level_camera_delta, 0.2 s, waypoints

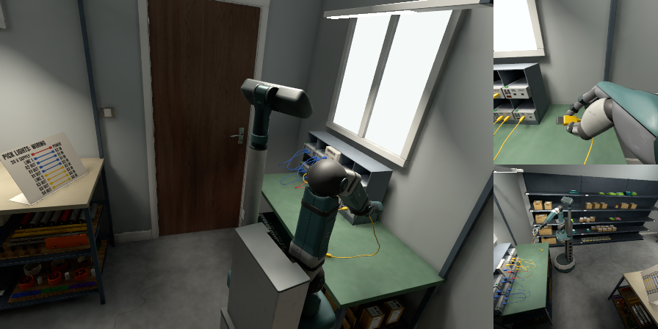R 572 614 981, 5 70 72, 99 -11 4, 1, tips 10 33 124, 23 55 126, 7 45 63. Base. Camera 918, 4 41 91, 100 -10 0

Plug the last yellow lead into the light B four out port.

R504439497505506506499t510511497i496486494m500500500 B500500500
